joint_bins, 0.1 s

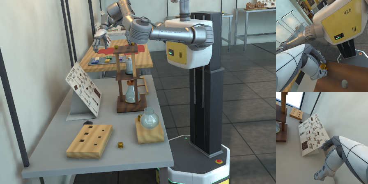R joints -35 87 50 124 99 -66 2, 441 -520 315, 0 0 -100, 92 39 0, 89, tips 10 -1 133, 26 104 135, 7 104 135, -11 44 71. L joints 99 20 -50 102 134 -88 -51, 357 -149 406, 0 1 -100, 95 31 0, 20, tips 15 -31 134, 26 -66 135, 5 -68 135, -11 -45 62. Torso joints 654. Base. Camera 1101 1451 727, -40 -85 -35, -89 45 -7

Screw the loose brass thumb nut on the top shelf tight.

128 128 128 128 128 128 128 219 128 128 128 128 128 128 128 128 128 128 128 128 128 133 126 135 123 138 142 53 128 130 128 128 127 128 128 127 128 128 128 128 128 128 128 128
